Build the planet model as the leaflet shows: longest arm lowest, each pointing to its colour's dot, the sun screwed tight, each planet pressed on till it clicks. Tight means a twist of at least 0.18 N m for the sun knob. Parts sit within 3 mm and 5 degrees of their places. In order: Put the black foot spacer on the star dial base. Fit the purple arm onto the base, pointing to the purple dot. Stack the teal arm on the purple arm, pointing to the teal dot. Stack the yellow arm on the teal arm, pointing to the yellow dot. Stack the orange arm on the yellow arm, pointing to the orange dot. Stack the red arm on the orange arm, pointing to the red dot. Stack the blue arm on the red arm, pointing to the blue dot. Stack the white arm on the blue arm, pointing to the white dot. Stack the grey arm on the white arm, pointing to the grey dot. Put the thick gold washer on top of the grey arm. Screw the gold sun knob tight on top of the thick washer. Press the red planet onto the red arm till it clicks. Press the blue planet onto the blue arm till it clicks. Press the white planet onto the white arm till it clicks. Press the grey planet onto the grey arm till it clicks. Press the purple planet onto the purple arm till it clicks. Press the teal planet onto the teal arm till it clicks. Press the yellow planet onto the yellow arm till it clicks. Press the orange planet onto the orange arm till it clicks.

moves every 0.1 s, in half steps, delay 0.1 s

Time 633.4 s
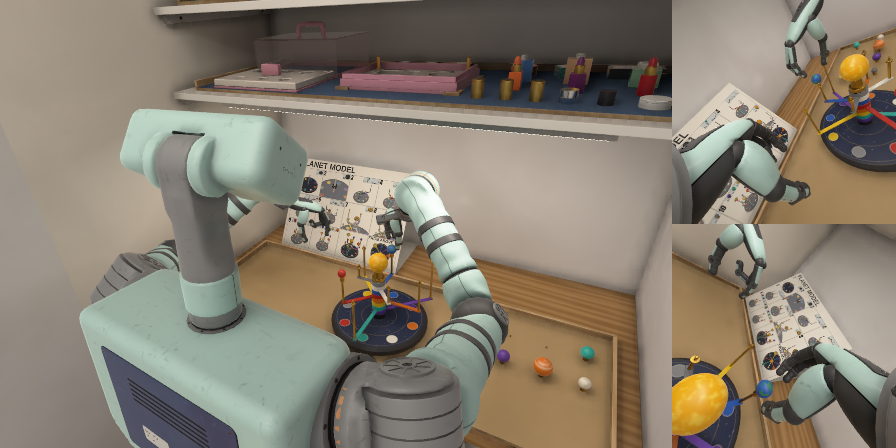C528 R529630469499600505482495598035t513515604i520563605m505563605e553621382 L479634486508599485411500454031t513491605i513431605m505464563e398627452

R560490460493528499500
R566500450496526500500e533516468
R559506446498522501500
R549508452500516500500
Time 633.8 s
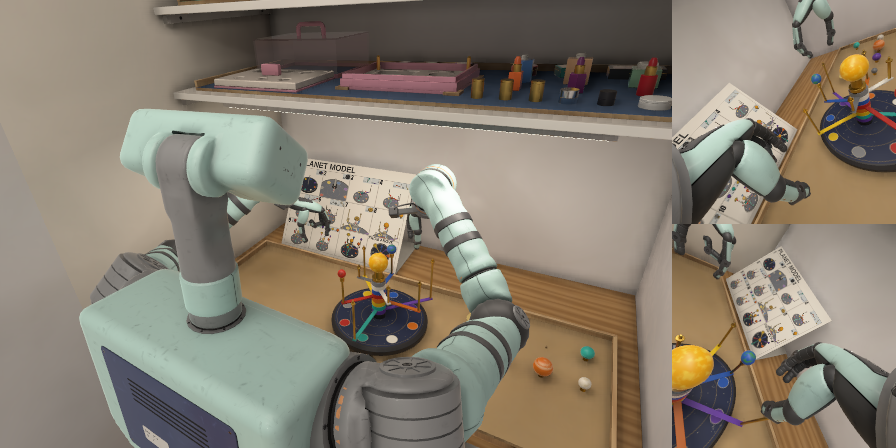C528 R541627461499600501502499600035t513515604i520563605m505563605e560621376 L479634486508599485411500454031t513491605i513431605m505464563e398627452

R536508462499510498500
R522506474499506498500
R513502486
hold
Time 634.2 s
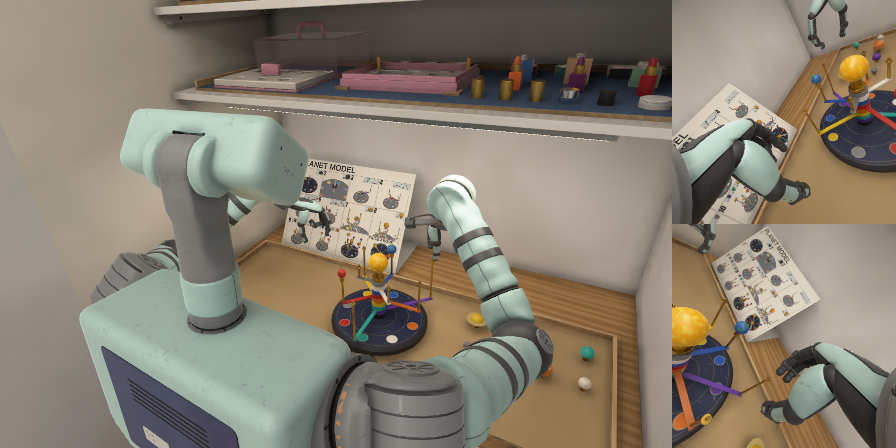C528 R550630453500600501511499599035t513515604i520563605m505563605e565625369 L479634486508599485411500454031t513491605i513431605m505464563e398627452

hold
R498498497
hold
R504500495501502502500
R528508489502506503500e500518488
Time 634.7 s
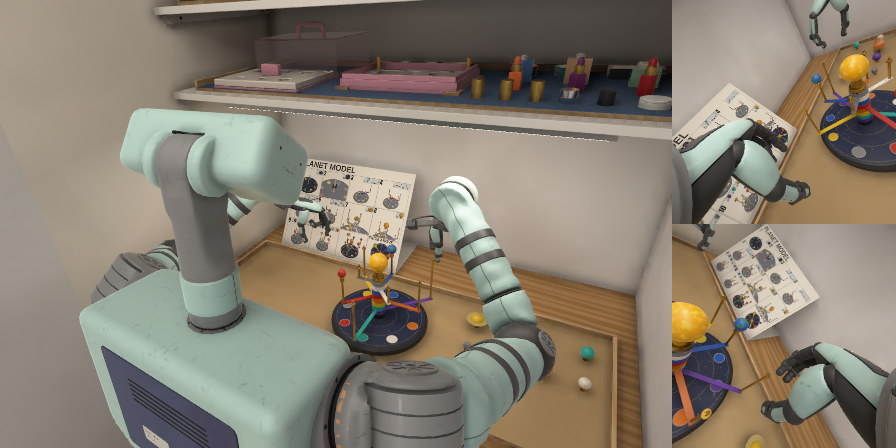C528 R550630453500600501511499599035t513515604i520563605m505563605e566625369 L479634486508599485411500454031t513491605i513431605m505464563e398627452

R568526474504516507500e503544469
R613548448508528509500e505568442
R655570416507540508500e502584417
R682590378505548504500e495588397
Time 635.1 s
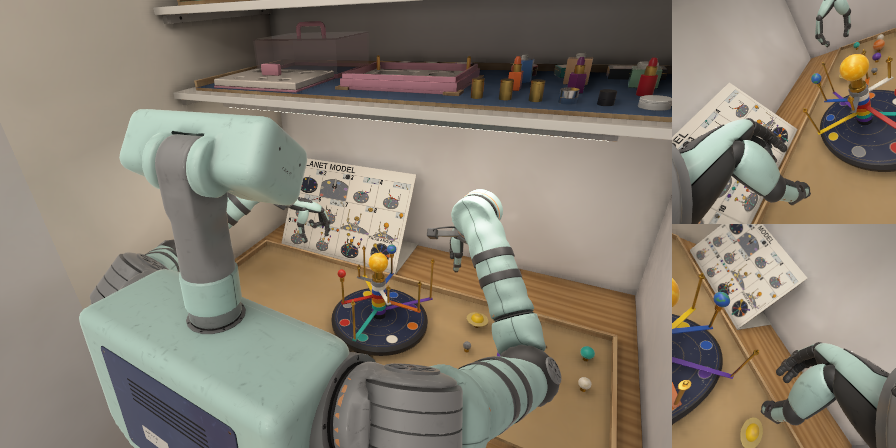C528 R564636447495600504523497597036t513515604i520563605m505563605e567634361 L479634486508599485411500454031t513491605i513431605m505464563e398627452

R684600342497552499500e489584387
R665596323492552493500e484568390
R629578329488546491500e480550403
R586552367488534491500e484530431
